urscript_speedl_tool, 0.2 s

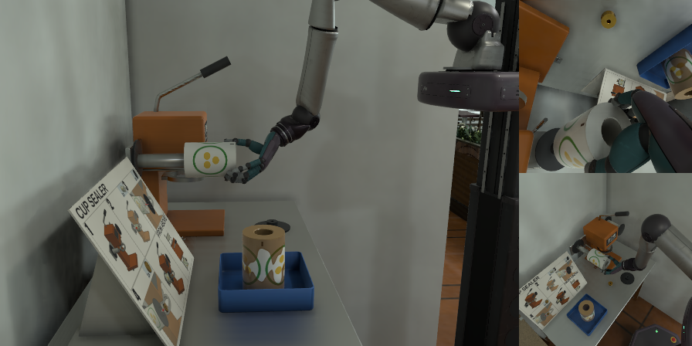R -78 238 1208, -99 -3 -12, 3 88 -47, 82, tips 15 2 125, 22 98 125, 4 98 126, -13 93 122, -27 93 108. Base. Camera 476, 0 22 97, 100 0 0

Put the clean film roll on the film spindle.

speedl(in_tool([0.005, 0.002, 0.073, 0.00, 0.00, 0.00]), a=5)
rq_move(77)
set_thumb([0.000, 0.000, 0.000])
set_index([0.000, 0.000, 0.000])
set_middle([0.000, 0.000, 0.000])
set_ring([0.000, 0.000, 0.000])
set_little([0.000, 0.000, 0.000])
set_base([0.000, 0.000, 0.00])
